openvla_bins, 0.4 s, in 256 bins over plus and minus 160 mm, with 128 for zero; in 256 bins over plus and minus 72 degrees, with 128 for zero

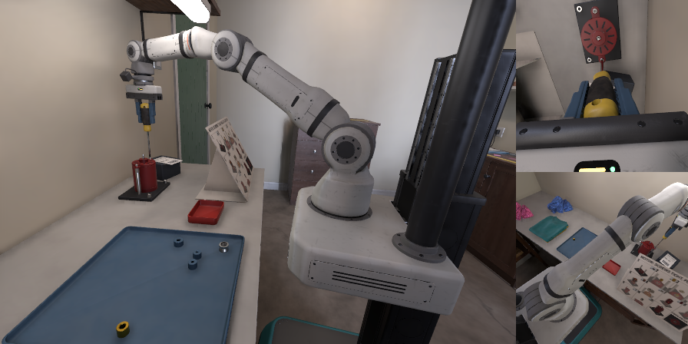R -411 -192 885, -5 95 30, -99 -8 8, 33. Base. Camera 1164, 6 -95 -31

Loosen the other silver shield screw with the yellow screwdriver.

128 126 127 128 132 129 56 128 128 128
